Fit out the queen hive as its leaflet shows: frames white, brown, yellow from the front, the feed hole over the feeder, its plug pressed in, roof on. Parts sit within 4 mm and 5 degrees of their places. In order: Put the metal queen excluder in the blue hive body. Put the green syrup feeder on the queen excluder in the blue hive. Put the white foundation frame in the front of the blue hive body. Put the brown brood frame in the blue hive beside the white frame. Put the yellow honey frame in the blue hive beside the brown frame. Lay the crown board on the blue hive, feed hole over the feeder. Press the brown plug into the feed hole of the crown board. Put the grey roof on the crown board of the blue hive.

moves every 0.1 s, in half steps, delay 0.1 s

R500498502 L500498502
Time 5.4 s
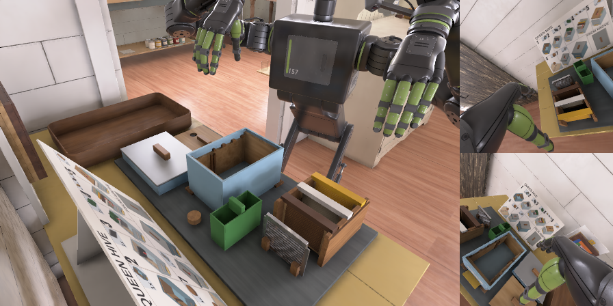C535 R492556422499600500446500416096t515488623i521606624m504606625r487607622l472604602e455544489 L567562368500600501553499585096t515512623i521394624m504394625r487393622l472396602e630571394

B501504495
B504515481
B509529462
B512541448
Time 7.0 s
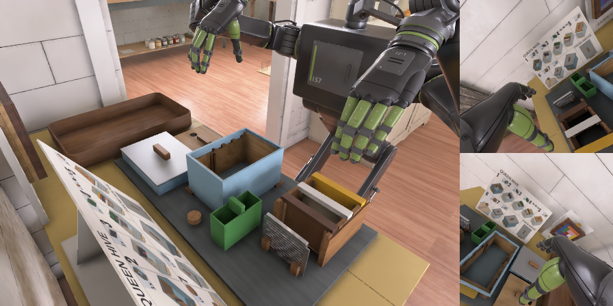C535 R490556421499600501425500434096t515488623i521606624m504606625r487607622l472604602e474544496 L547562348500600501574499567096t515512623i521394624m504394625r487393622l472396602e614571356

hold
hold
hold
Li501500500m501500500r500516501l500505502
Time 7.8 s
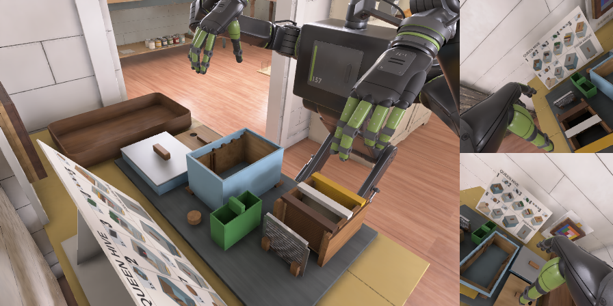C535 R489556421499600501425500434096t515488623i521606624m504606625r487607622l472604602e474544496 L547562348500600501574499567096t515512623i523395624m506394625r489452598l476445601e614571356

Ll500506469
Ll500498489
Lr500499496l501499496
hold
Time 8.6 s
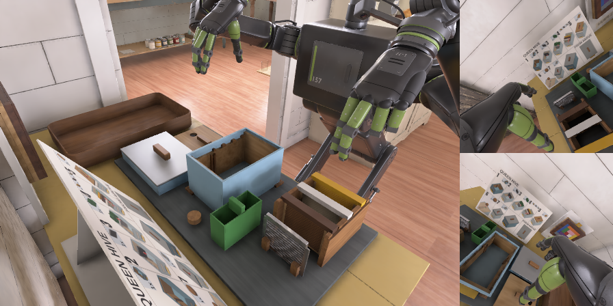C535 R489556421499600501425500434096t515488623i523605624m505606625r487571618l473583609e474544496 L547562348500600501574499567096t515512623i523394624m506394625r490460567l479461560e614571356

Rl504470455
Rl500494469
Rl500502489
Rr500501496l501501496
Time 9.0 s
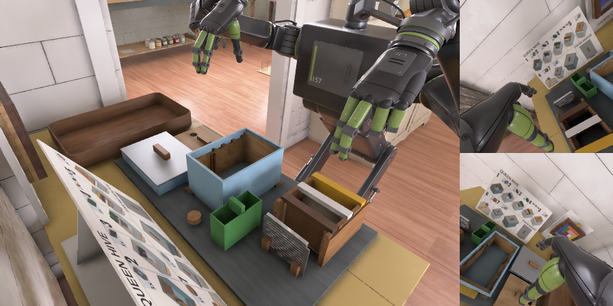C535 R489556421499600501425500434096t515488623i523606624m506606625r490539570l478538562e474544496 L547562348500600501574499567096t515512623i523394624m506394625r490460566l479461560e614571356

R502500502
R506502499497500496500r500500498
R514506496496498488500r500500499
R521508491494498483500e497504506
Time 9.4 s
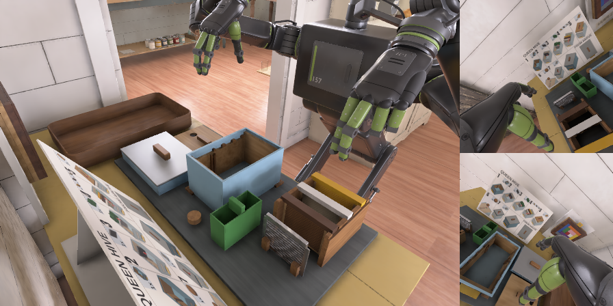C535 R491556420502600500425501434096t515488623i523606624m506606625r490540567l479539560e473544495 L547562348500600501574499567096t515512623i523394624m506394625r490460566l479461560e614571356

R529510488491500477500e497502508
R537512487490500469500e495510507
R545514486489500461500e493516509
R553512485486502453500e493516511
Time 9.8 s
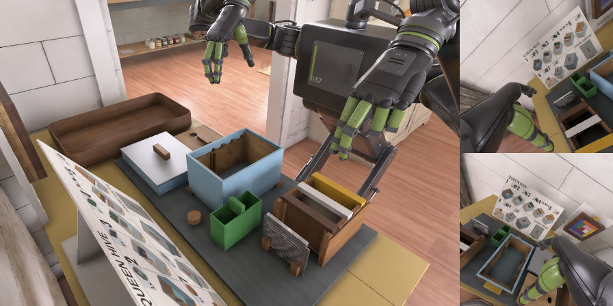C535 R498559417522597494427512433096t515488623i523606624m506606625r490540566l479539560e473546496 L547562348500600501574499567096t515512623i523394624m506394625r490460566l479461560e614571356

R560506484487504445500e493520509
R567498487488506437500e493518511
R571490489491510429500e492524513
R571478491494514420500e492524515
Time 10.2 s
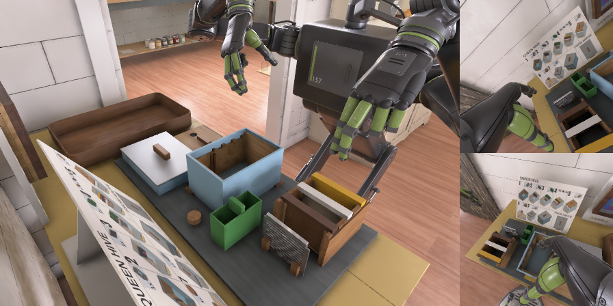C535 R513559413560578484435536434096t515488623i523606624m506606625r490540566l479539560e471549499 L547562348500600501574499567096t515512623i523394624m506394625r490460566l479461560e614571356

R569462491497516414500e492522517
R561448492502520405500e492526517
R547434492509524396500e492530517
R527422492514526389500e493530521
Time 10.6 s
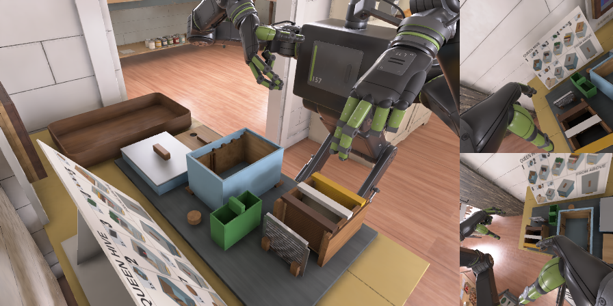C535 R528548409593525472463572441096t515488623i523606624m506606625r490540566l479539560e470554502 L547562348500600501574499567096t515512623i523394624m506394625r490460566l479461560e614571356

R505416489521526384500e493530523
R478416487527526380500e495530521
R451418482532526375500e495526525
R427428479536526372500e496522529
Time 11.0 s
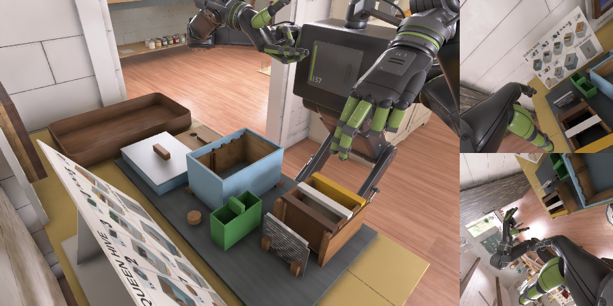C535 R526528405574454451526587457096t515488623i523606624m506606625r490540566l479539560e468560507 L547562348500600501574499567096t515512623i523394624m506394625r490460566l479461560e614571356

R409440482538526374500e497516527
R401452485538524378500e498504531
R398468489537524382500e499490536
R397484497536526386500
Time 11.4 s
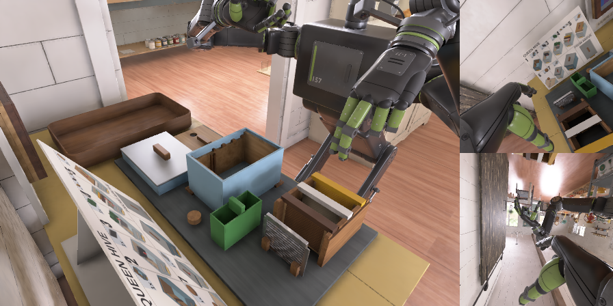C535 R504516400503434425584542466096t515488623i523606624m506606625r490540566l479539560e468562513 L547562348500600501574499567096t515512623i523394624m506394625r490460566l479461560e614571356

R398502505534526391500
R401518513532528393500
R404538523531530395500
R414556533527534398500
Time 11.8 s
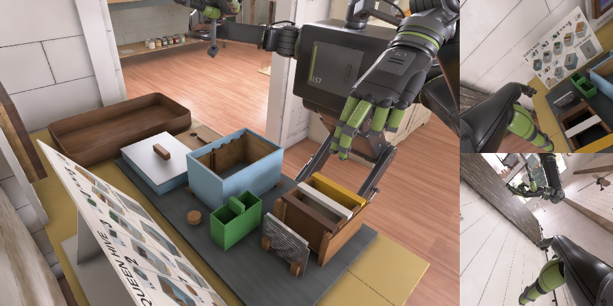C535 R479520401447477418584479451096t515488623i523606624m506606625r490540566l479539560e468556522 L547562348500600501574499567096t515512623i523394624m506394625r490460566l479461560e614571356

R423570542525536400500e507484535
R436578551523538402500e509478537
R449582559523540410500e510478533
R464586567523542414500e510482531
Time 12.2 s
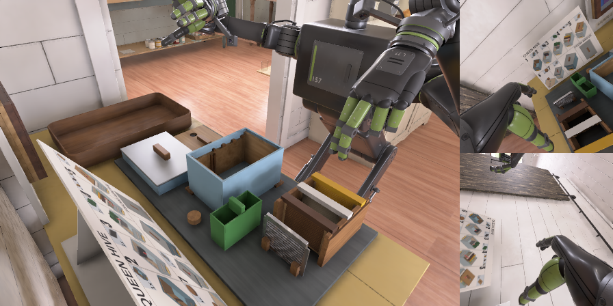C535 R463538411433539437536443426096t515488623i523606624m506606625r490540566l479539560e470552530 L547562348500600501574499567096t515512623i523394624m506394625r490460566l479461560e614571356

R475584574522544420500e510486529
R488580576521542429500e510488529
R498574577520542435500e510490527
R508566574521540443500e509490521
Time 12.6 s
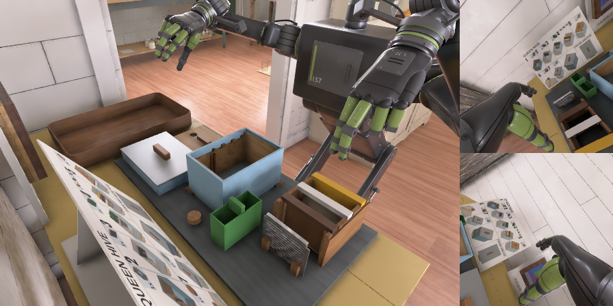C535 R459558428453581465477451416096t515488623i523606624m506606625r490540566l479539560e472549537 L547562348500600501574499567096t515512623i523394624m506394625r490460566l479461560e614571356

R513560571520538449500e509492519
R517548566519534457500e508492517
R520540562517530463500
R519532554516526470500
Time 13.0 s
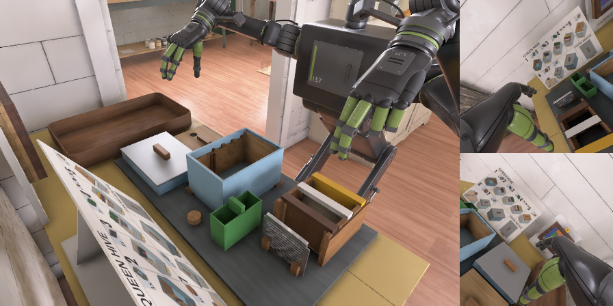C535 R463572444480597487441478422096t515488623i523606624m506606625r490540566l479539560e474548543 L547562348500600501574499567096t515512623i523394624m506394625r490460566l479461560e614571356

R518524546515522476500
R517518538512518480500
R514512528508514485500e505492507
R509508519507508491500
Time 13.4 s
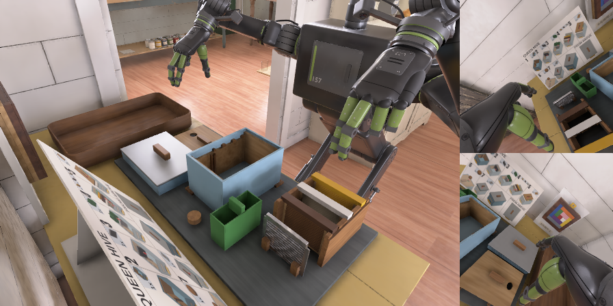C535 R467577453496600498427496432096t515488623i523606624m506606625r490540566l479539560e475548545 L547562348500600501574499567096t515512623i523394624m506394625r490460566l479461560e614571356

R505502509503504496500
hold
hold
hold
hold
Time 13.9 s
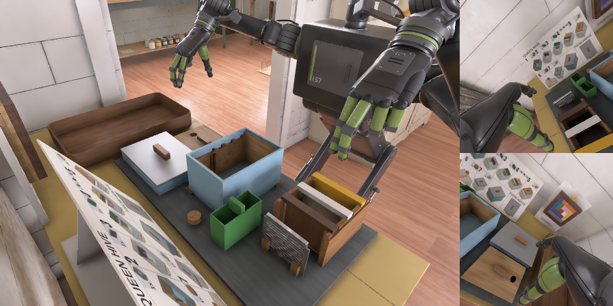C535 R468578455500600501425500434096t515488623i523606624m506606625r490540566l479539560e476547546 L547562348500600501574499567096t515512623i523394624m506394625r490460566l479461560e614571356

hold
R502496502
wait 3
L486512498t500490501i500514501m500511500e504500499
L469528494498500502500t500488501i500515501m500512500e506500499
L454544488t500487501i500512500m500512500e508500499
